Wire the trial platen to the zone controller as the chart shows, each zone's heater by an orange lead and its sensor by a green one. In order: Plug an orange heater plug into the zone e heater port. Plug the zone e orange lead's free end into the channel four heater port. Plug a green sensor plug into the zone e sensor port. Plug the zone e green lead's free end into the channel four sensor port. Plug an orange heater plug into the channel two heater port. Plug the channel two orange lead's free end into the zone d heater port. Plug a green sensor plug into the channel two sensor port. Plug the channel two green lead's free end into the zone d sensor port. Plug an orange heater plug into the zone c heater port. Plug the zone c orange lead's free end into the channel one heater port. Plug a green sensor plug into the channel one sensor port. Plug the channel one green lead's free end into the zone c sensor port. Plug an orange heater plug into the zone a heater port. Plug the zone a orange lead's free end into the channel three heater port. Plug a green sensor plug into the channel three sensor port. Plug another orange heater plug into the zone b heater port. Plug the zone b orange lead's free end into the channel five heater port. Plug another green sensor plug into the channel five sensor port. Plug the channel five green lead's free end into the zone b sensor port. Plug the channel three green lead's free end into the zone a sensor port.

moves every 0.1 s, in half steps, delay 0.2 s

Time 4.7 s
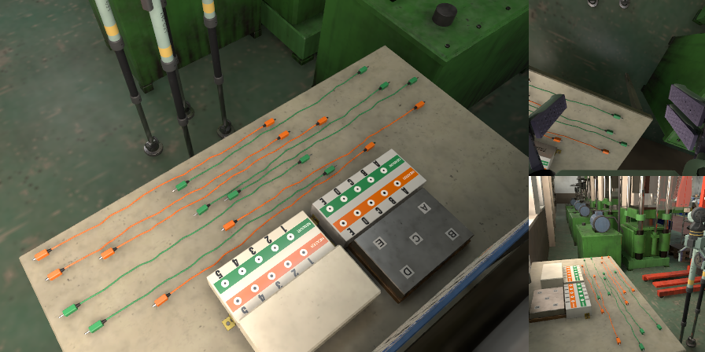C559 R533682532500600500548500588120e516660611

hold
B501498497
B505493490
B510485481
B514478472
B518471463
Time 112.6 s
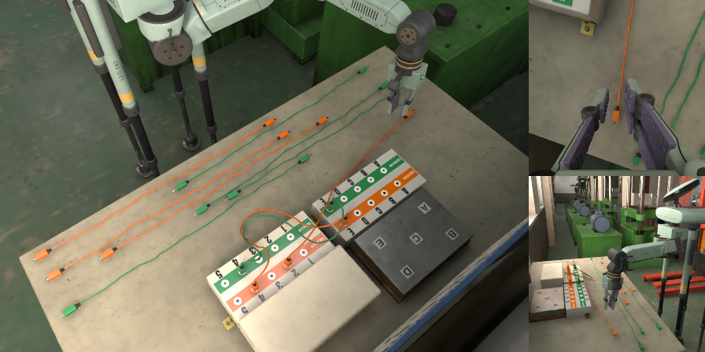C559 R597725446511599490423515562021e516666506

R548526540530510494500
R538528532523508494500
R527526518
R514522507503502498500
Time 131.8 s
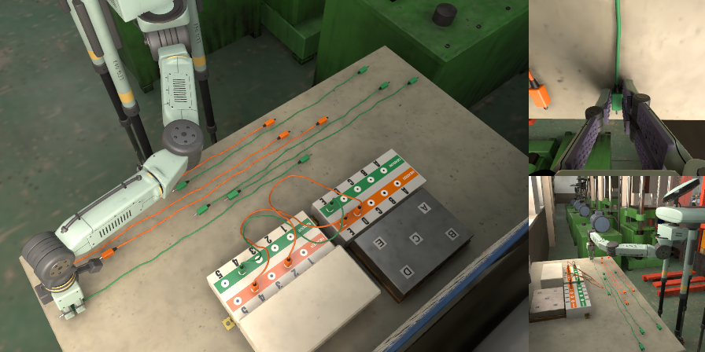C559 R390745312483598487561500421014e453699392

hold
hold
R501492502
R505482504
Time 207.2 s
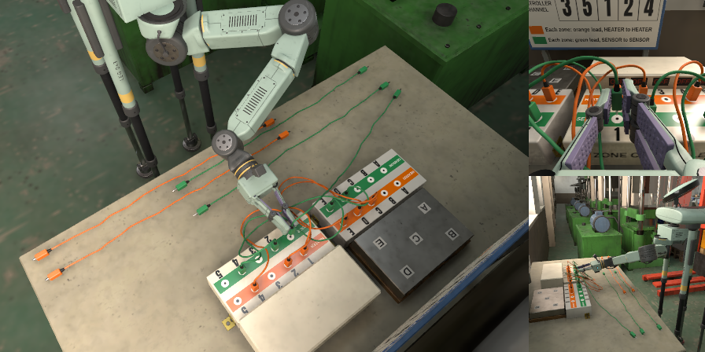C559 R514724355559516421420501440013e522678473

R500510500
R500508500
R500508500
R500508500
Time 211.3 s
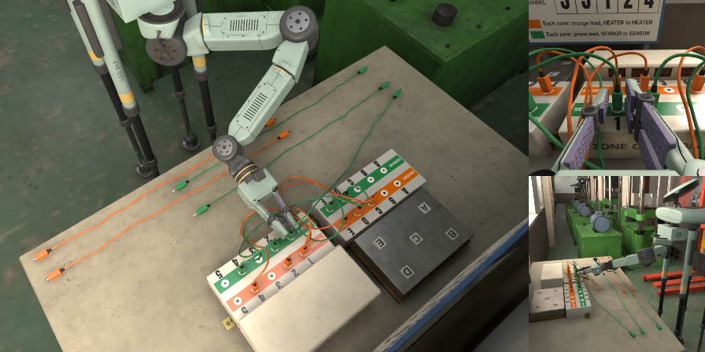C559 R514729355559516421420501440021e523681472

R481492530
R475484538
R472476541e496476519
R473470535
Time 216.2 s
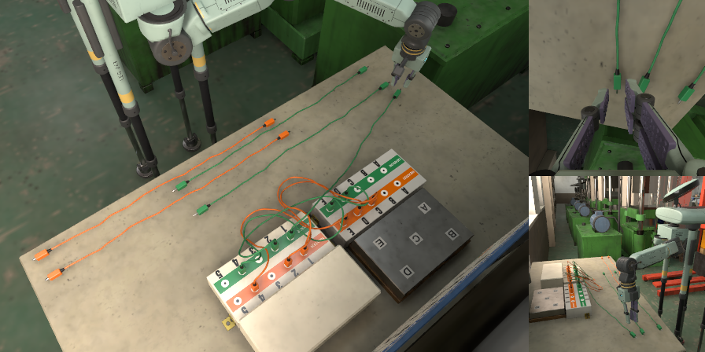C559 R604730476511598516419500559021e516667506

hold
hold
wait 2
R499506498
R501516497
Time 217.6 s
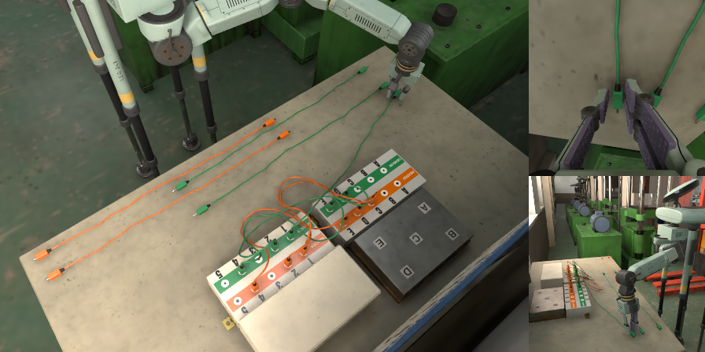C559 R605745476511598517419499559021e518673506

hold
hold
R503498501
R504498502
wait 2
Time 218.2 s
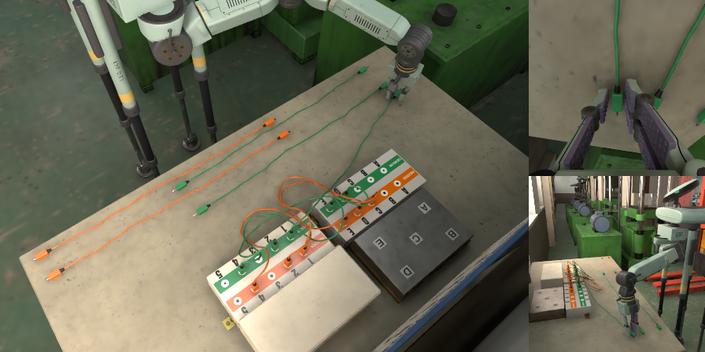C559 R605745477511598517419499559021e518674507

hold
R500500500500502500479
hold
hold
hold
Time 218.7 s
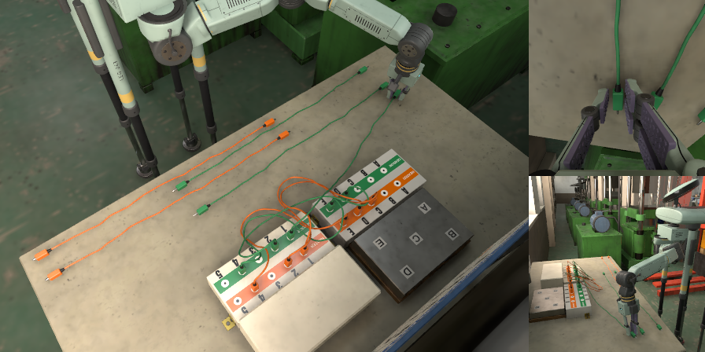C559 R605745477512598517420499559020e518674507

hold
hold
hold
hold
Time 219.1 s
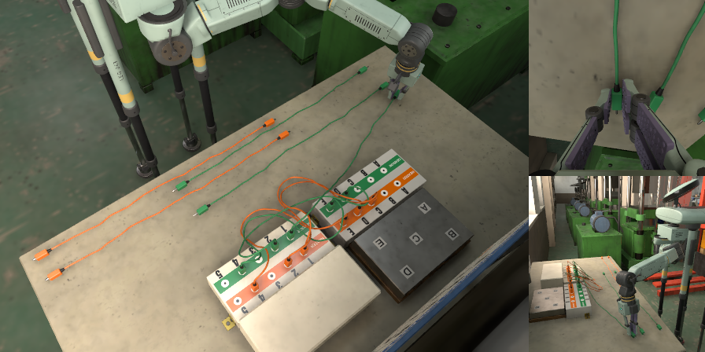C559 R605745477512598517420499560013e518674507

R500490500
R499480498497500499500
R497466492488502501500
R493462486479504502500
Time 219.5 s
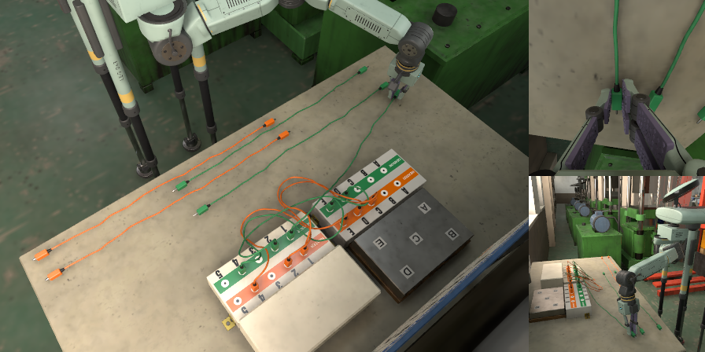C559 R605744477512598516420500560013e518673507

R492460477471504503500
R491464472465506505500
R492470470462506504500
R489474469462506504500
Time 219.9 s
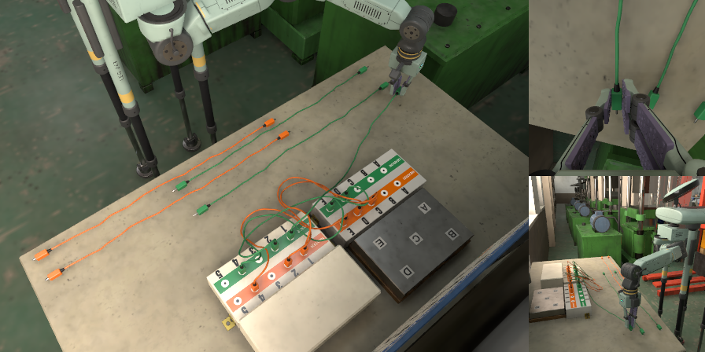C559 R604736473511599500421509561013e516671511

R487474470462506504500
R487474470462506504500
R488476467462506504500
R488478467463504503500
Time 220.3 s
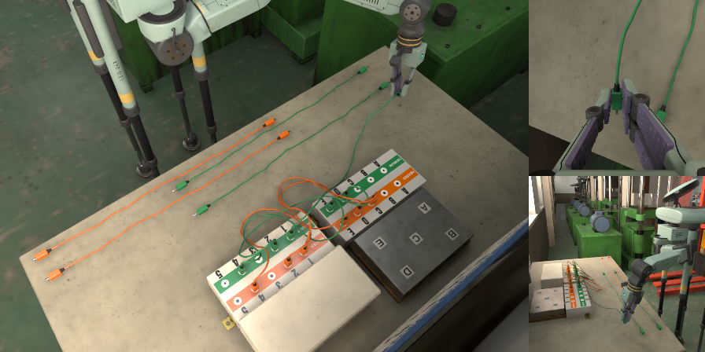C559 R601730466507596472424524560013e514674518

R485480467462504501500
R484480465461506502500
R483478463461506502500
R480480460462504501500
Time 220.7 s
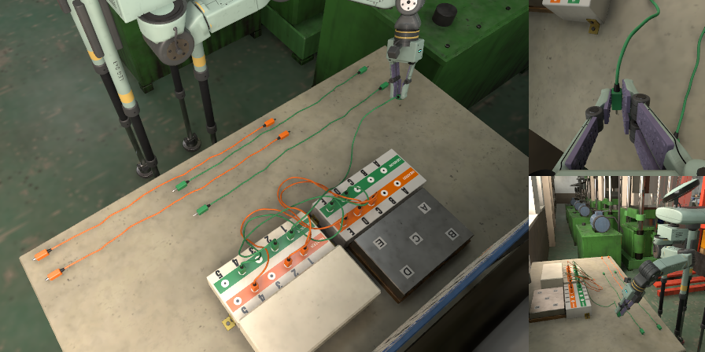C559 R598725459505585447425538554013e512680524

R480480460462504501500
R476480458462504501500e490544524
R474482455461504500500e488548525
R470482448461502500500
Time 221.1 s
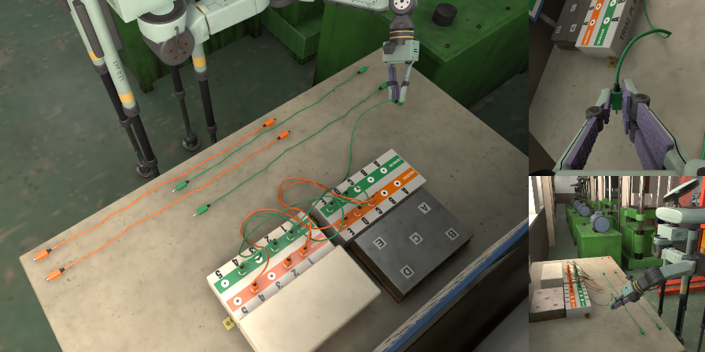C559 R594721451501566425426551544013e510689529

R466484443460500501500
R465480441462498501500
R461480435463494503500
R456484428464490507500
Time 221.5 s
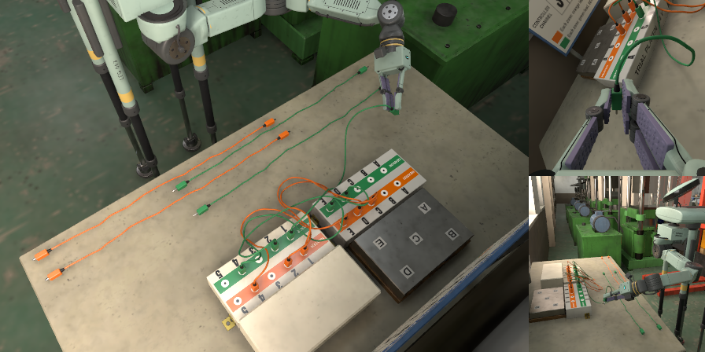C559 R588717439501543410427562529013e507701534

R454488425467486512500e478556515
R452492426472480516500
R457496433479478519500
R460500440483476521500
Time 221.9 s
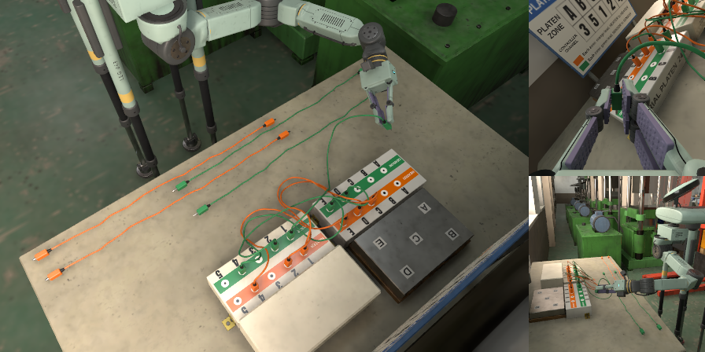C559 R578714424507520402421561507013e503714537

R463502448486474526500
R469502458489474527500
R471504461491474526500
R475506466492476524500
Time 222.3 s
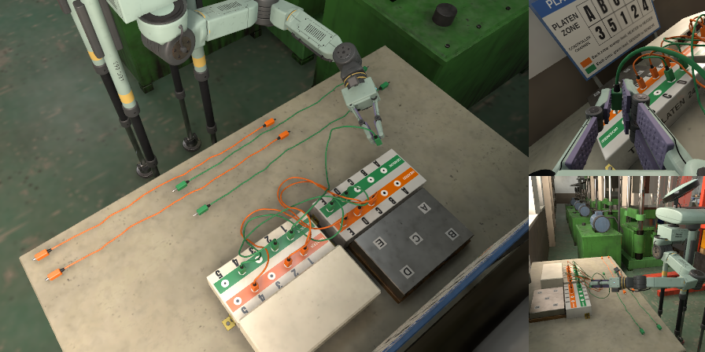C559 R570713412523511403413546485013e500715541

R476508468493476526500
R478510467495474528500
R480512467495474528500
R480512467495474528500e524404453
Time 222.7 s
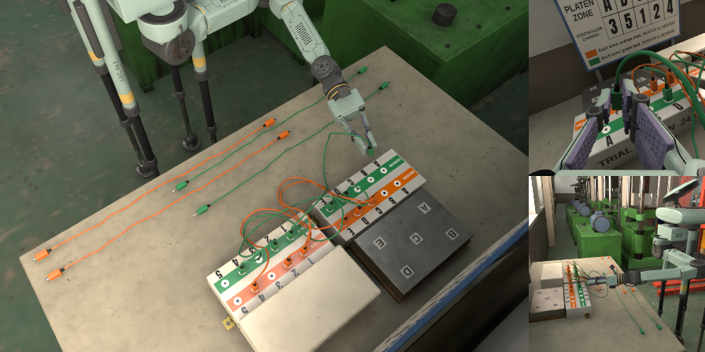C559 R565714404538511408410528466013e502698542

R481516465495472528500
R481520462495472525500
R485526460496478519500
R489528459498486516500
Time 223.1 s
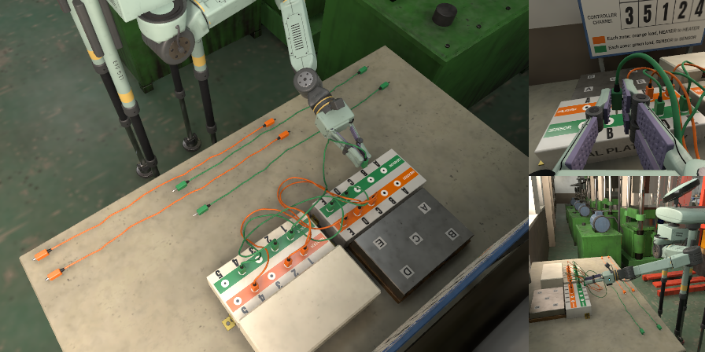C559 R561718397553516417415508448013e507678532

R495524467501492509500
R499516477
R499508488500500500500
hold
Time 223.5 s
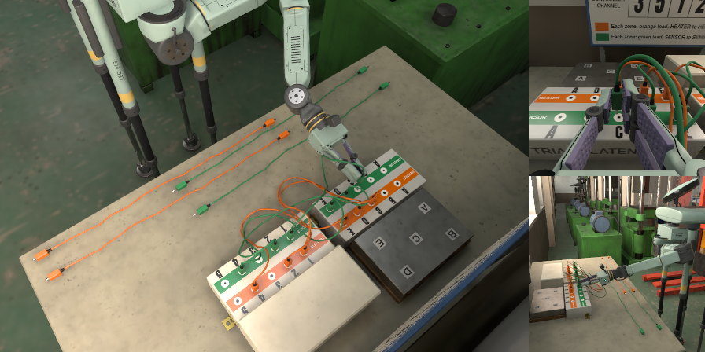C559 R559723389559521422420500440013e513674520

hold
hold
R502504499
R503510498
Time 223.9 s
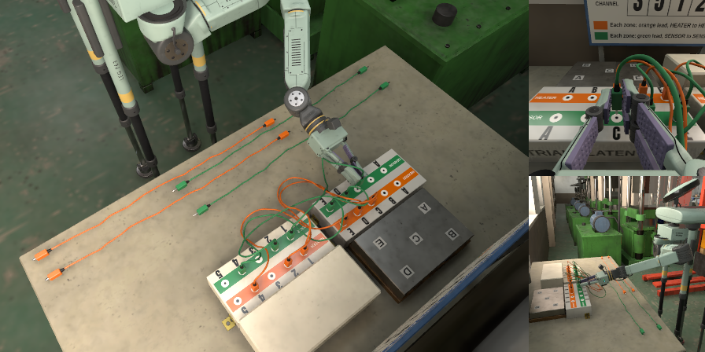C559 R559723388559520422420500440013e514675519

R502510499
R502508499
R500508500
R500510500
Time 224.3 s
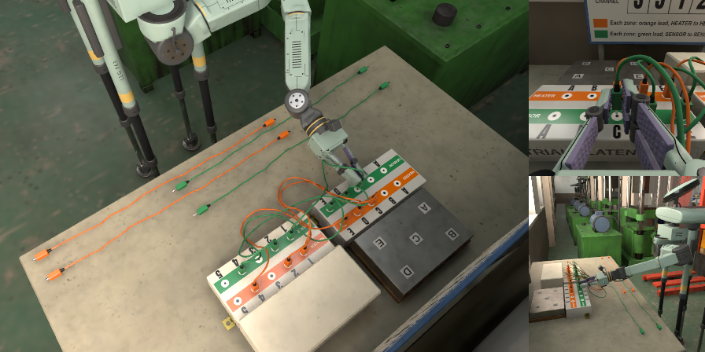C559 R559725388558520422420500440013e514676518

R500508500
R500506500
hold
hold
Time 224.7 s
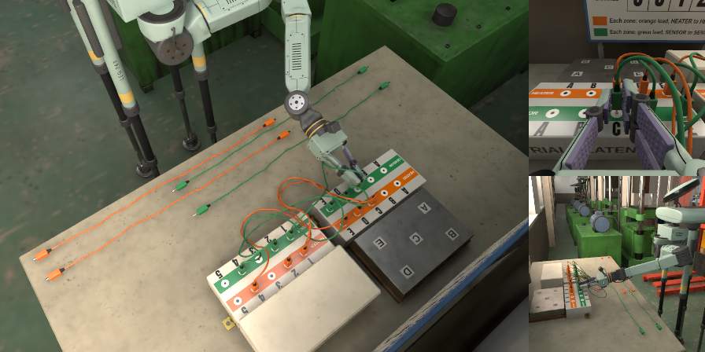C559 R559727388558520421420500440013e515678518

hold
R503504501
R503508501
R503510501
R503512501
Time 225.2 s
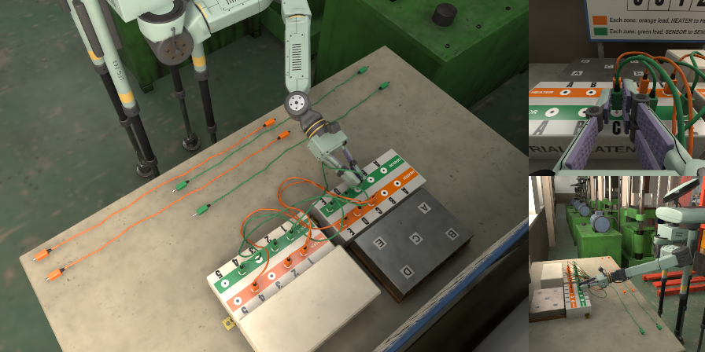C559 R559727388558520421420500440013e515678519

R502512499503498501500
R502514499
R502516499
R502518499504500502500
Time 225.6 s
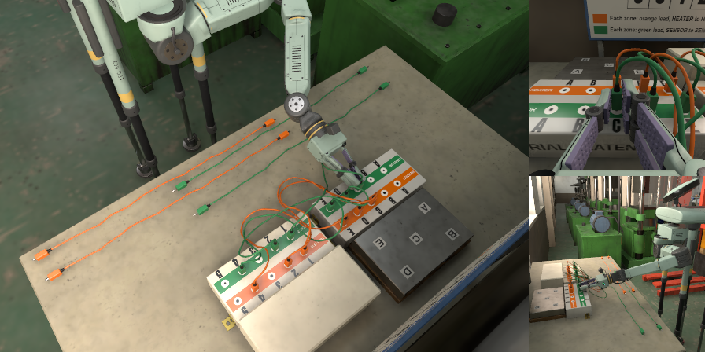C559 R559728388559520422420500440013e515680518

R502520499
R502516499
R502516499
hold
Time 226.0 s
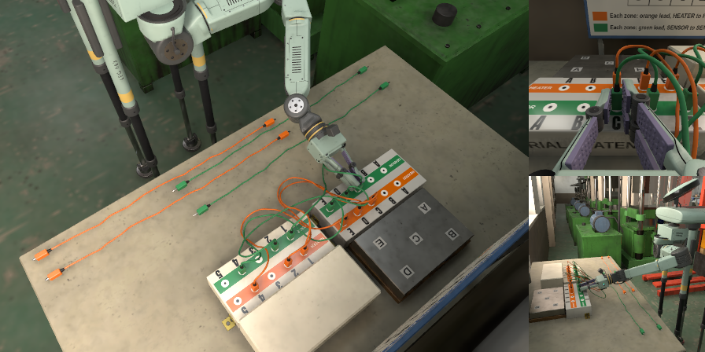C559 R559730388559521422420500440013e515680518

hold
R502512499501500502500
R502506499500500500500
R502498499
R502494499
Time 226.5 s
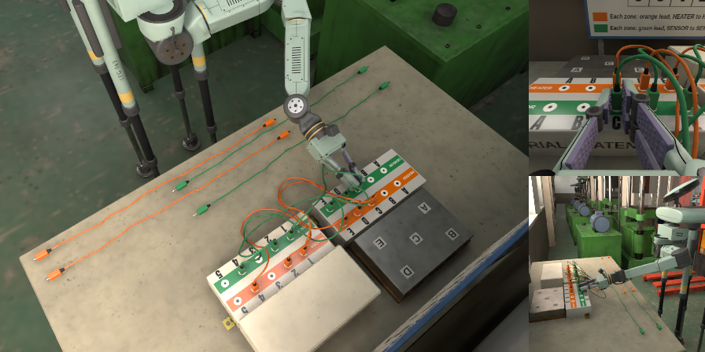C559 R559730388559520422420500440013e515681518

R500492500
R500492500499500498500
hold
hold
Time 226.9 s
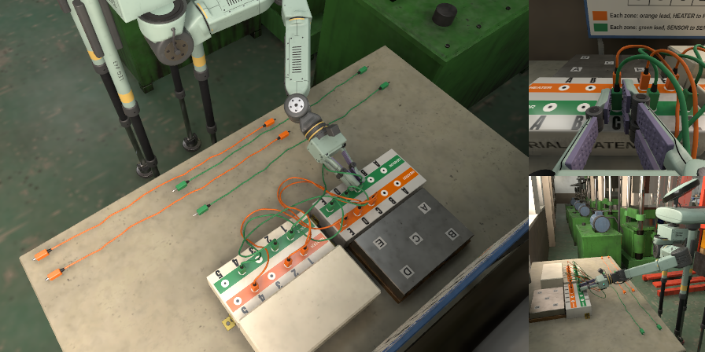C559 R559730388559521422420500440013e515679518

R501496502499500498514
R501498502499500498508
hold
hold
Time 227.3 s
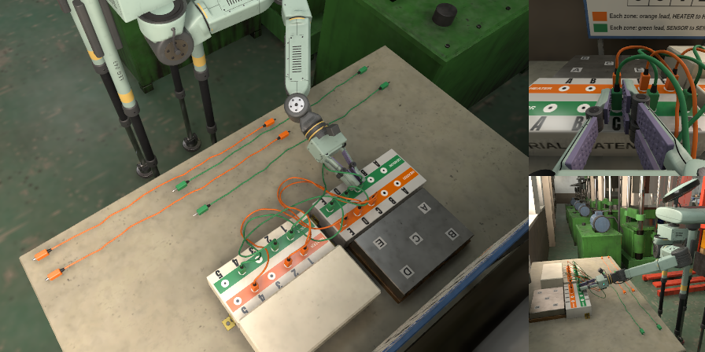C559 R559729388558521422420500440013e515679518

hold
hold
hold
hold
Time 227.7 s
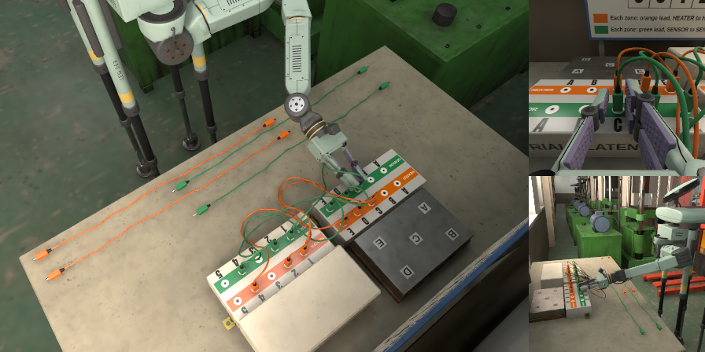C559 R559729388559520422420500440021e515680518

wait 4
R499502498
hold
hold
hold
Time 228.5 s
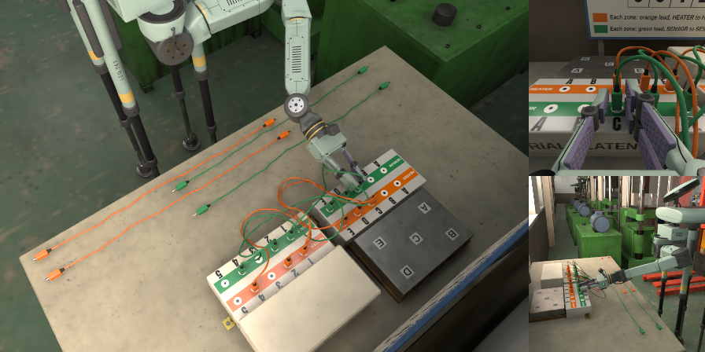C559 R559729388559520422420500440021e515680518

R496500508
R488498515
R480490528
R473482535
R472476538
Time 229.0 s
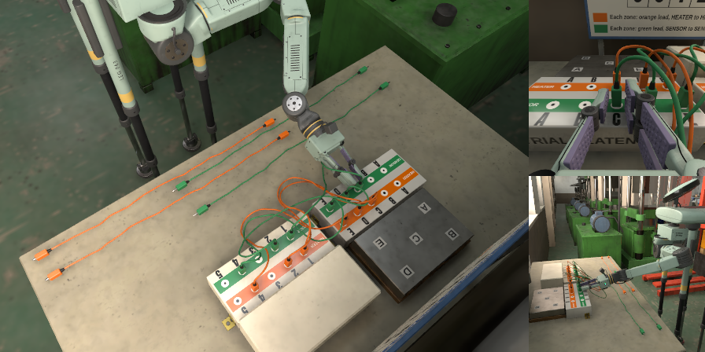C559 R557729390559520422420500440021e514680520

R476472536
R481474525
R488482515
R494492506
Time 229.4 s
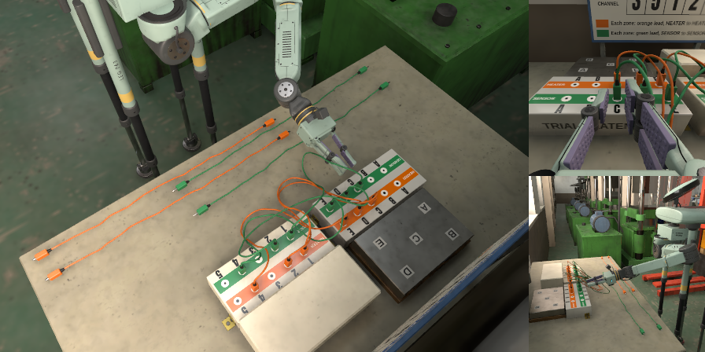C559 R552724398559520422420500440021e509675527

hold
hold
hold
hold
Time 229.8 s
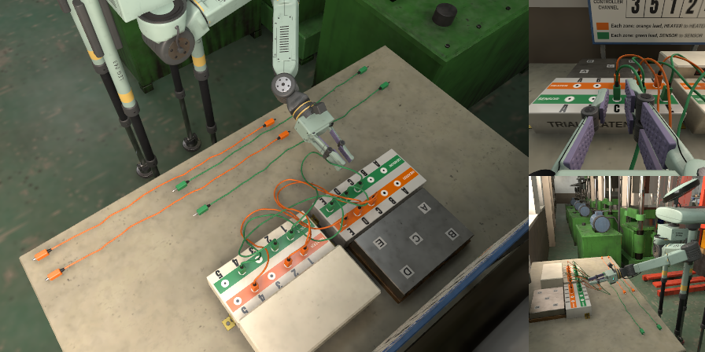C559 R551722399559520422420500440021e507672529

hold
hold
hold
R504506495
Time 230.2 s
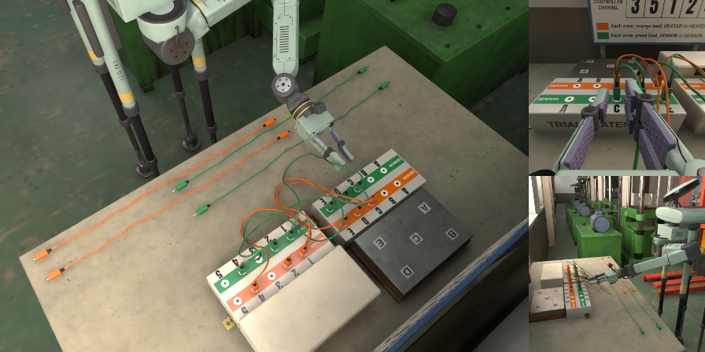C559 R551722399559520422420500440021e507672529

R507512488
R514522478
R522528468
R528528459
